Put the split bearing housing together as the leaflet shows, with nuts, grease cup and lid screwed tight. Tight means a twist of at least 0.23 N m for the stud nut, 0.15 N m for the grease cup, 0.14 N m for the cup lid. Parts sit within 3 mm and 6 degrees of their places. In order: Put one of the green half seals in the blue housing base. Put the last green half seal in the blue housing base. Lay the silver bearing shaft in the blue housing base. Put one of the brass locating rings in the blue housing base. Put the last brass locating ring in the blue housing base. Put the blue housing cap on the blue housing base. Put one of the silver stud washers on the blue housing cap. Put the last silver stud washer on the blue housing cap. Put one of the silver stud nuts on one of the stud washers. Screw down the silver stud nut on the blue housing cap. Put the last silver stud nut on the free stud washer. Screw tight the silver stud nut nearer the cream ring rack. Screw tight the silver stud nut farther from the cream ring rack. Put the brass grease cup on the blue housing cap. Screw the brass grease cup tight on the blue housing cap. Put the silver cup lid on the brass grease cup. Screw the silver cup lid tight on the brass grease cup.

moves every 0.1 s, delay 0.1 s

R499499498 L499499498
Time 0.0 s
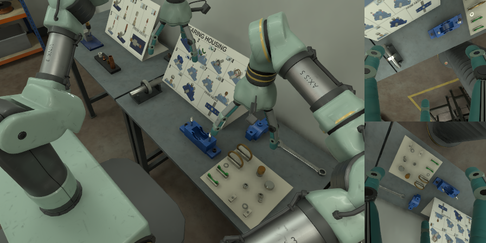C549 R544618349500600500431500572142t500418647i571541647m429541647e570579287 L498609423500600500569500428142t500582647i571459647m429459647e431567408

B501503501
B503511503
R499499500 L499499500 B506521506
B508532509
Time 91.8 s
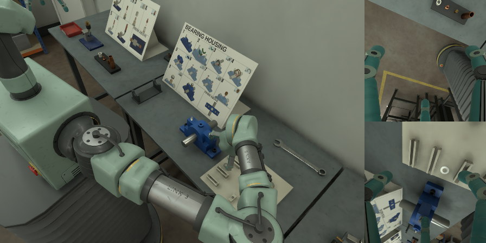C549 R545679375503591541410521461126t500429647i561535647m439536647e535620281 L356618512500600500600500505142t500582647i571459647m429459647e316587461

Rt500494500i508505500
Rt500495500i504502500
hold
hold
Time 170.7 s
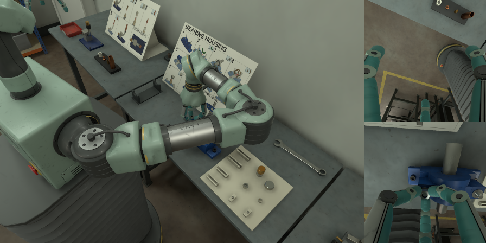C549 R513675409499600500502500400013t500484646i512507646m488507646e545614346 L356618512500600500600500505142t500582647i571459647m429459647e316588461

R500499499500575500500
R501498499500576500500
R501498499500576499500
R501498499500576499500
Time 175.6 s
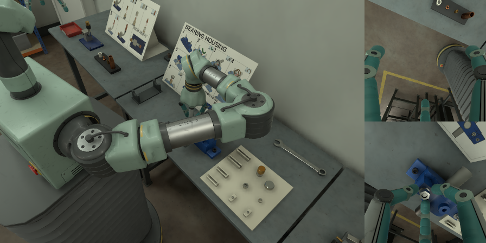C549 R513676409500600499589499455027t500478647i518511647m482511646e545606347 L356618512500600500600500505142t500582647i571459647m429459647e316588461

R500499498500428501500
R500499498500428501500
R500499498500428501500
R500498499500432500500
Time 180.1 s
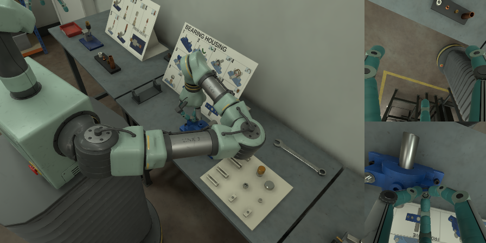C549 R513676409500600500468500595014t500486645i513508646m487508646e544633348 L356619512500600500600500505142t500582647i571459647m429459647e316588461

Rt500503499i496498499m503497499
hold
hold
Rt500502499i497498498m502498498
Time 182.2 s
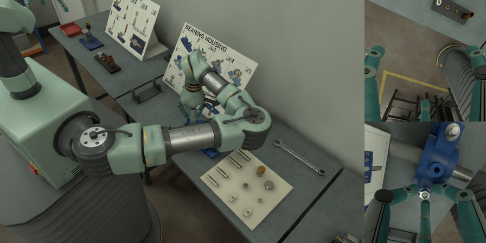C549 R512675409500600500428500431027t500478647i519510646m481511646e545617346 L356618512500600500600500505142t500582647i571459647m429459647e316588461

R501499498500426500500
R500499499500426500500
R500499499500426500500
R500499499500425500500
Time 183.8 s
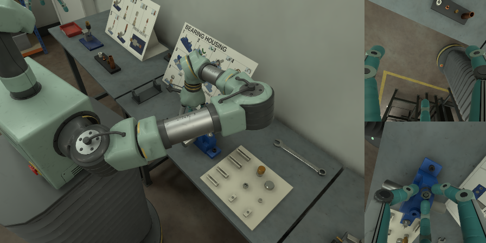C549 R512675409500600500568500574027t500478647i519510646m481511646e543600347 L356618512500600500600500505142t500582647i571459647m429459647e316588461

hold
hold
hold
hold
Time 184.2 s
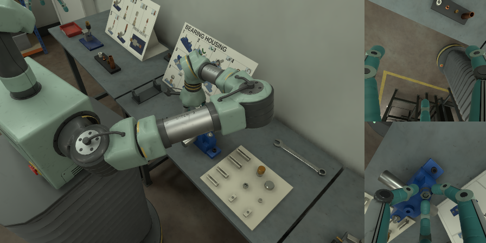C549 R512675409500600500559500580027t500478647i519510646m481511646e543599348 L356618512500600500600500505142t500582647i571459647m429459647e316588461

Rt500505500i496498500m504498500
hold
Rt500505500m504498500
Rt500501500i499500500m501499500
Rt500504498i495497498m505497498
Rt500501500i498499500m502499500
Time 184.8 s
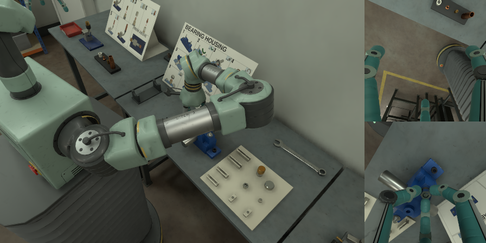C549 R512675409500600500559500580015t500485646i514508646m486508646e543599348 L356618512500600500600500505142t500582647i571459647m429459647e316588461

R500499498500512500500t500503499i497499499m503498499
R500499498500532500500t500504498i495497497m505497497
R500499498500552500500
R500499499500564500500t500504498i494497497m505496497
R500498499500569500500t500504499
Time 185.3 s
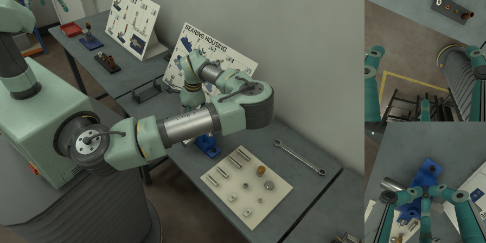C549 R512675409500600499578500562014t500486645i514507645m487508645e543600348 L356618512500600500600500505142t500582647i571459647m429459647e316588461

R500498499500570500500i494498498m504496498
R500498498501570500500
R500498498501570500500
R500499498500570500500
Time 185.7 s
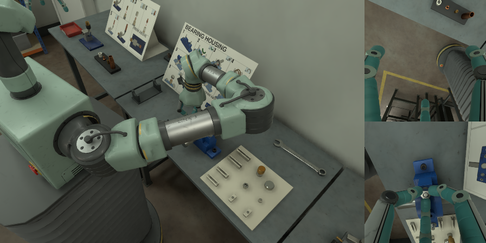C549 R512675409500600499600500491014t500486646i514507646m487508646e544604347 L356618512500600500600500505142t500582647i571459647m429459647e316588461

R500499498500571500500
R500500498500571500500
R501499498500571500500
R501499498500570500500i493499497m503497498
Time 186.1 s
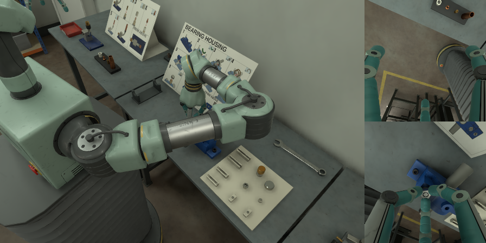C549 R512675409500600500558500418013t500486646i514507646m488508645e545610346 L356618512500600500600500505142t500582647i571459647m429459647e316588461

R501499498500570500500
R500499498500571500500t500504498i494500498m503497499
R500499498500571500500
R500499498500571500500i495499498
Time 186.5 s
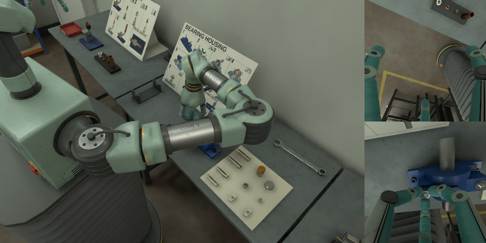C549 R513675409500600500484500401014t500486646i513507646m487507646e545614346 L356618512500600500600500505142t500582647i571459647m429459647e316588461

R500499499500570500500
R500499499500570500500
R500499499500570500500i497499498m504499498
R500499499500570500500
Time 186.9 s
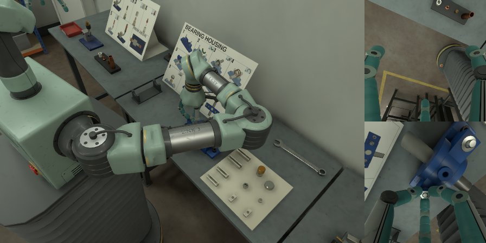C549 R513675409500600500420500440014t500486646i512508646m487507646e546619346 L356618512500600500600500505142t500582647i571459647m429459647e316588461

R499499499500571500500
R499498499500571500500i495498498m504497498
R499498498500571500500m504496498
R499498498500570500500t500505498i494498498
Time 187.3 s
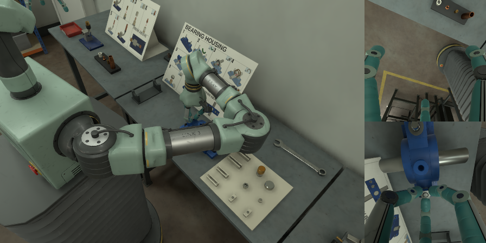C549 R513675409500600500401500514014t500486646i513508646m487508646e545624347 L356618512500600500600500505142t500582647i571459647m429459647e316588461

R499499498500570500500
R499499499500570500500i495498498m505497498
R499499499500570500500i496498498m505498498
R500499499500559500500t500504498
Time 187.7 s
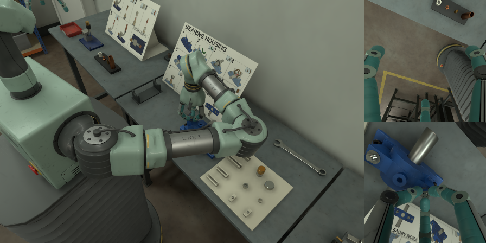C549 R512675409500600500439500579013t500486646i512508646m487507646e544630348 L356618512500600500600500505142t500582647i571459647m429459647e316588461

R500499499500539500500i497499499m504498498
Rm503498498
Ri498499499
hold
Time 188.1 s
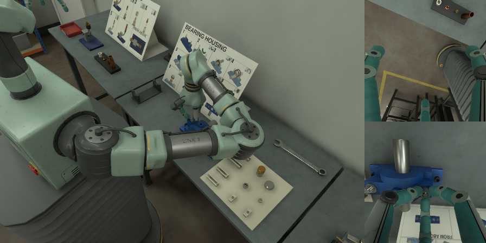C549 R512675409500600500477500597014t500486646i513508646m487508646e544632348 L356618512500600500600500505142t500582647i571459647m429459647e316588461

Ri497498498m504498498
Rt500503499i497499499m503498499
Rt500501500i499500500m501499500
Rt500499500i501501500m499500500
R500498499500498500500t500498500i502501500m498501500
R500499499500497500500t500497500i503502500m497502500
R500499498500493500500t500496500i503502500m496503500
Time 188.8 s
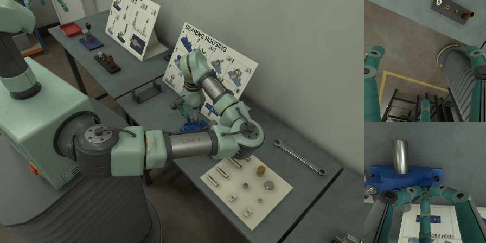C549 R512675409500600500476500597018t500483647i515508646m485508646e544632348 L356618512500600500600500505142t500582647i571459647m429459647e316588461

R500499498500486500500t500496500i503502500m498502500
R500499498500468500500m498501500
R501499498500451500500t500498500i502501501
R501499498501438500500
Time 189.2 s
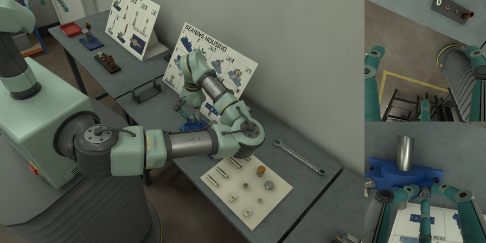C549 R512675409501600500450501587025t500479647i518510646m482510646e544630348 L356618512500600500600500505142t500582647i571459647m429459647e316588461

R500499498501432500500
R500499498500430500500
R499499498500430500500
R500499499500430500500
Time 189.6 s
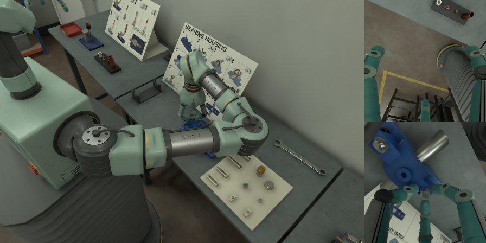C549 R512675409501600500404500529027t500478647i519511647m482510646e545624347 L356618512500600500600500505142t500582647i571459647m429459647e316588461

R500500499500430501500
R500500499500430500500
R500499499500430500500
R500498498500430500500
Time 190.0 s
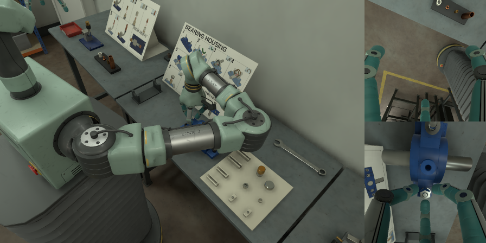C549 R512676409500600500411500455027t500478647i519511647m482510646e545619346 L356618512500600500600500505142t500582647i571459647m429459647e316588461

R500498498500429500500
R500498498500429500500
R501498498500429500500
R501498498500430500500
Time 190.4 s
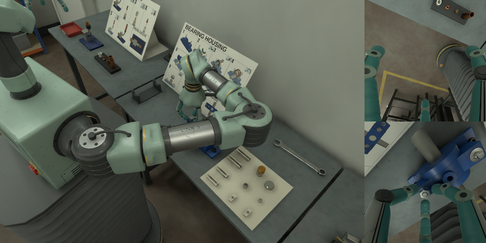C549 R512675409500600500459500409027t500478647i519511647m482510646e545615346 L356618512500600500600500505142t500582647i571459647m429459647e316588461

R501498498500430500500
R500499499500430500500
R500499499500429500500
R500499499500429501500
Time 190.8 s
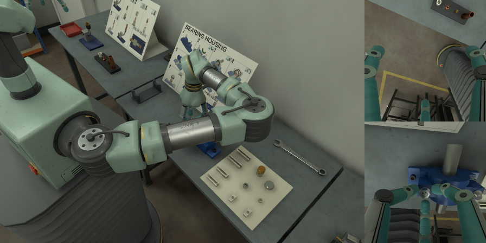C549 R512675409500600500544500410027t500478647i519511647m482510646e545609347 L356618512500600500600500505142t500582647i571459647m429459647e316588461

R501499499500429501500
R501499499500430501500
R501499499501433500500
R500499499500451500500
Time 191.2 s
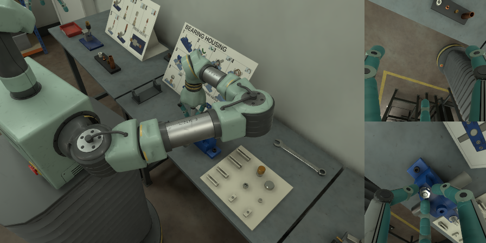C549 R513675409500600499594500466027t500478647i519511647m482510646e544605347 L356618512500600500600500505142t500582647i571459647m429459647e316588461

hold
R500499498500489500500
R500499498
hold
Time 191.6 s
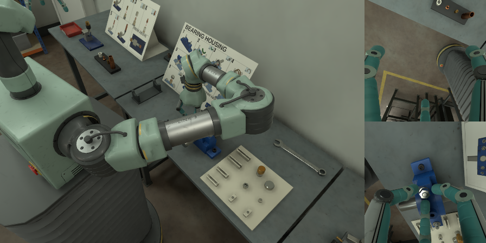C549 R513675409500600499599500489027t500478647i519511647m482510646e544604347 L356618512500600500600500505142t500582647i571459647m429459647e316588461

hold
Rt500505500i495497500m504498501
hold
Rt500505500m504498500
Rt500503499i496498498m504498498
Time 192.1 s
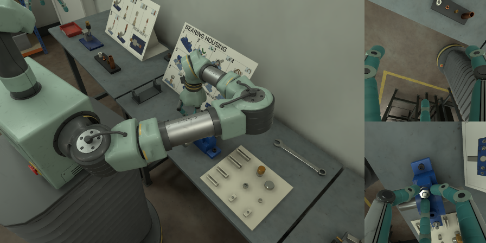C549 R513675409500600500599500490019t500483647i515509647m485509647e544604347 L356618512500600500600500505142t500582647i571459647m429459647e316588461

Rt500506497i492496496m507496496
Rt500501500i499500500m501500500
R500499499500512500500t500502499i498498499m502499499
R500499499500533500500t500505498i494496497m506497497
R500499499500553500500
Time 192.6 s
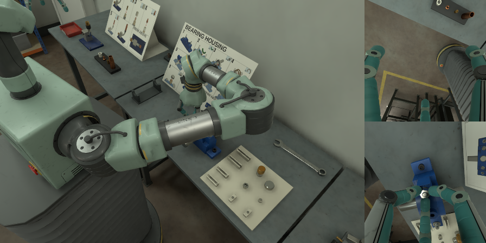C549 R513675409500600499599500488015t500484647i513508646m487508646e544604347 L356618512500600500600500505142t500582647i571459647m429459647e316588461

R500499499500566500500m505496498
R500499498500571500500
R500499498501572500500i494498497
R500499499500572500500
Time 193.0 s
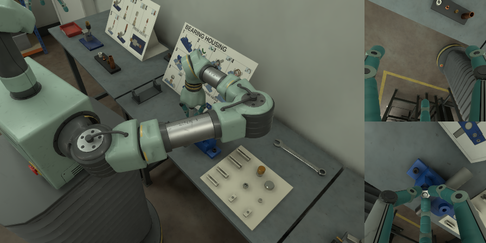C549 R513675409499600499566500425013t500485646i513507646m488508646e545609346 L356618512500600500600500505142t500582647i571459647m429459647e316588461

R500499499500573500500
R500499499500573500500
R500500499500573499500
R500500499500573499500
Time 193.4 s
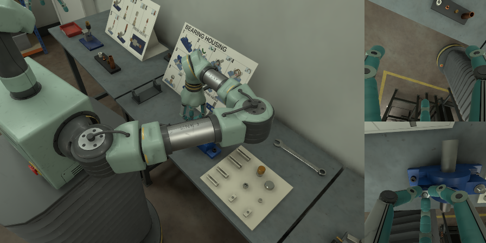C549 R513675409499600500492500400013t500485646i512507646m488508646e545613346 L356618512500600500600500505142t500582647i571459647m429459647e316588461

R500500499500573500500
R500499499500573500500t500503499m504495498
R500499498500572500500i494498498
R500499498500572500500
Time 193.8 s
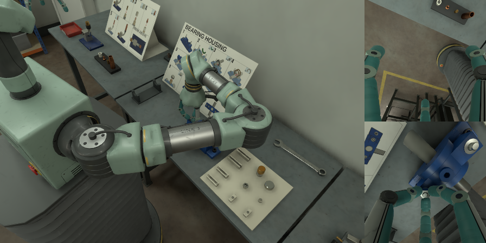C549 R512675409500600500423500436013t500485646i513507646m488508646e545618346 L355618512500600500600500505142t500582647i571459647m429459647e316588461

R500500498500572500500i495498498
R500500498500573500500t500503499i496499498m503496498
R499500498500573500500t500502499m502497498
R499500498500573500500i497499499
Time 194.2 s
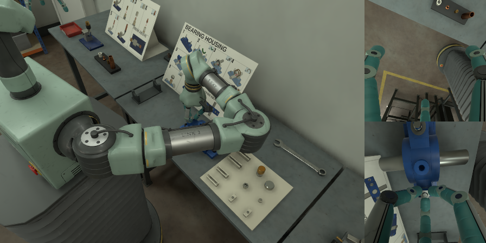C549 R512675409500600500400500500013t500485646i512507646m487507646e545622346 L355618512500600500600500505142t500582647i571459647m429459647e316588461

R499499499500573500500t500501499i498500499
R500499499500573500500t500502499i497499499m503497498
R500499498500573500500t500504498i496498498m505496497
R500500498500561500500t500505498i495498497
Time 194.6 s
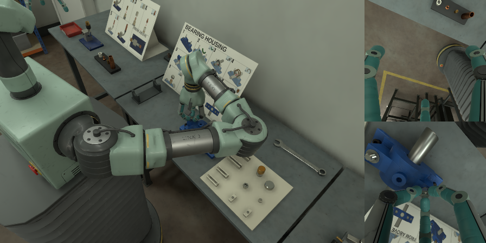C549 R512676409500600500438500579014t500484646i512507646m487507646e544630347 L356618512500600500600500505142t500582647i571459647m429459647e316588461

R500500498500539500500m505496497
R500499498500519500500
R500499498t500503499i496498499
Rm504496498
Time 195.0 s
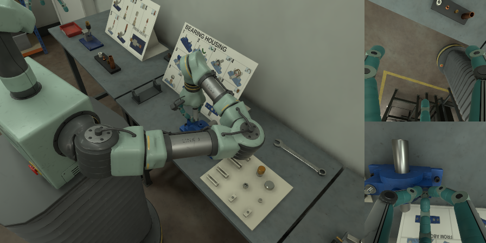C549 R512676409500600500478500597013t500485646i512508645m487507646e544632348 L356618512500600500600500505142t500582647i571459647m429459647e316588461

Rt500502499i497498499m504497498
Ri498498499m503498499
Rt500501500i499500500m501499500
R501499498500499500500t500499500i501501500m499500500
Rt500498500i502501500m498501500
R501499499500497500500t500496500i503502500m497501500
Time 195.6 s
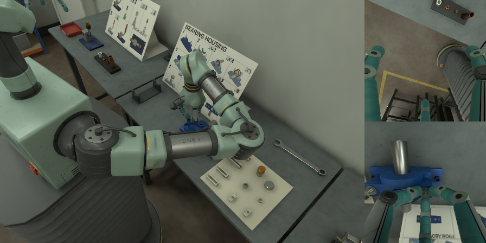C549 R512676409500600500478500598016t500484646i513508646m486508646e544632348 L356618512500600500600500505142t500582647i571459647m429459647e316588461

R500499499500493500500t500496500i504502500m497502500
R500499499500488500500t500497500
R500499499500486500500t500498500i503501500m498501500
R500499499500487500500t500498500
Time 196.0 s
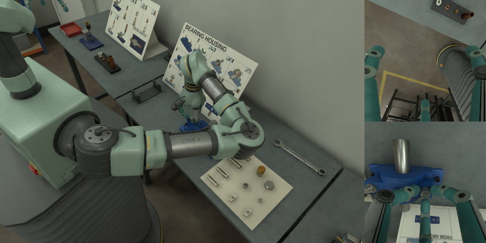C549 R512676409500600500472500596023t500480646i516510646m483510646e544632348 L356618512500600500600500505142t500582647i571459647m429459647e316588461

Ri502500500m499501500
Rm499501500
R500499498501498500500
hold
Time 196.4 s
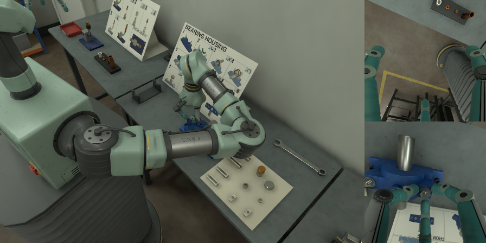C549 R512676409500600500462501592026t500479646i518510646m482511646e544631348 L356618512500600500600500505142t500582647i571459647m429459647e316588461

hold
R500499499500500500500
Rt500504500i496498500m504498500
hold
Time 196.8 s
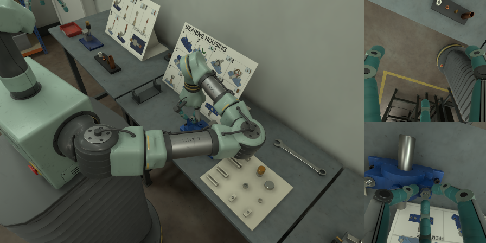C549 R512676409500600500461500592026t500479646i518510646m482511646e544631348 L356618512500600500600500505142t500582647i571459647m429459647e316588461

Rt500504500i496498500m504498500
Rt500500501i499500500m501499500
Rt500503499i495497498m505497498
Rt500502500i498499500m501499500
Rt500503499i497498499m503498499
Rt500504498i494497497m506496497
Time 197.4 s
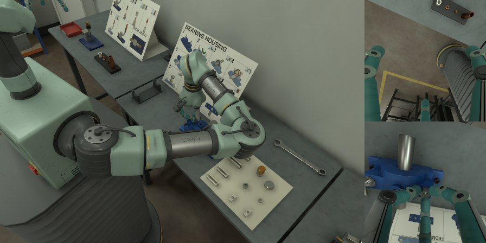C549 R512676409501600500461500592015t500484646i513508646m486508646e544631348 L356618512500600500600500505142t500582647i571459647m429459647e316588461

R500499498500509500500
R500499498500525500500t500504498i494497497
R500498498500531500500
R500498498500524500500
Rt500503499
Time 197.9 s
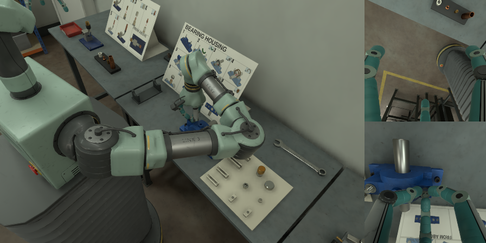C549 R512676409500600500483500599013t500485645i513507645m487508646e544633348 L356618512500600500600500505142t500582647i571459647m429459647e316588461

hold
hold
Rm505495497
Rt500502499i496499498m504496498
Rt500501500i499499500m501499500
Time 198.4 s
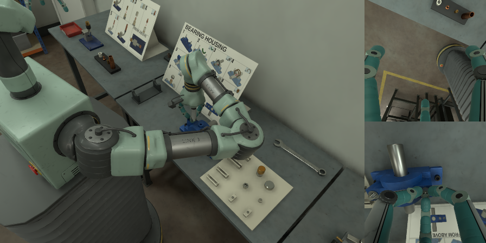C549 R512675409501600500489500599014t500485646i513507646m487509646e544633348 L356618512500600500600500505142t500582647i571459647m429459647e316588461

Rt500499500i501500500m499501500
Rt500498500i502501500m498501500
Rt500496500i503502500m497501500
R500500499i503502500m497501500
Rt500497500i503502500
Rt500497500m497501500
Rt500498501i502502501
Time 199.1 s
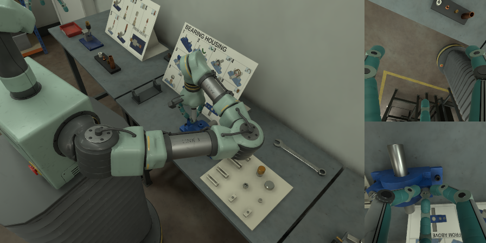C549 R512676409500600500489500599022t500481646i517509646m484510646e544633348 L356618512500600500600500505142t500582647i571459647m429459647e316588461

Rt500498501
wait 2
R500482498i501500500
R503467496
R512457484501496500500
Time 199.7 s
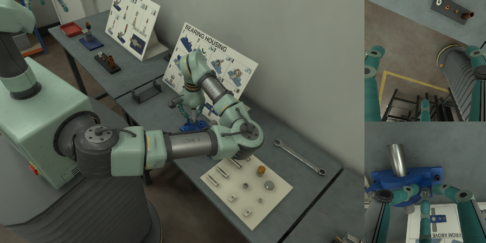C549 R512674409500600500489500599027t500479647i518511647m482511646e544630349 L356618512500600500600500505142t500582647i571459647m429459647e316588461

R522460469500492500500
R531471453500488500500
R536483445500485500500
R540493442500484500500
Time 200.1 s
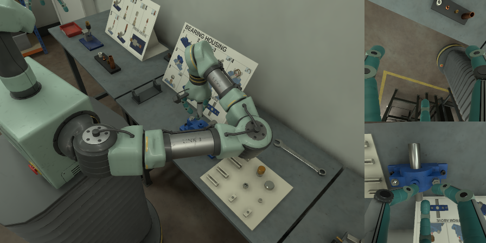C549 R519662400501600500481500598027t500479647i519511647m482511646e547622335 L355619512500600500600500505142t500582647i571459647m429459647e316588461

R541498443500483500500
R540500444500483500500
R539500443500483500500
R539501443500484500500
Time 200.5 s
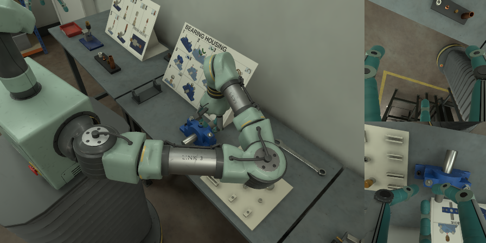C549 R532661382500600501463500593027t500479647i519511647m482511646e546620312 L356618512500600500600500505142t500582647i571459647m429459647e316588461

R540503444499485500500
R540511447499485500500
R539520450500486500500
R535530453500489500500
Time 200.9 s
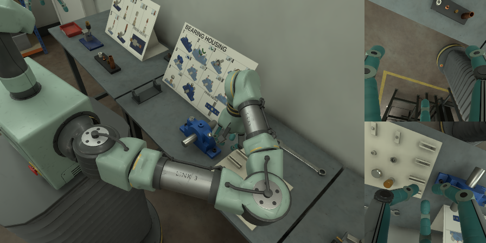C549 R545663365500600500448500585027t500479647i519511647m482511646e541619294 L356618512500600500600500505142t500582647i571459647m429459647e316588461

R531536457500491500500
R526537464500493499500
R521534471500495499500
R515527478500496499500
